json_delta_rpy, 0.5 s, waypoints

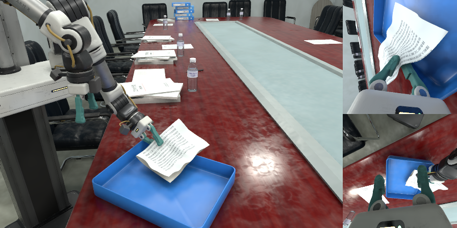R 400 48 230, 0 0 -100, -59 81 0, 72. L 474 236 71, 79 19 -58, -57 -14 -81, 2. Camera 1015 -258 535, -62 65 -44, 72 69 -2

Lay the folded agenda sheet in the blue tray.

{"right": {"position": {"x": -0.5, "y": 0.3, "z": 0.2}}, "left": {"position": {"x": -3.0, "y": -0.3, "z": -4.7}, "rotation": {"roll": 0.4, "pitch": -0.5, "yaw": 0.2}, "grip": 0.24}}
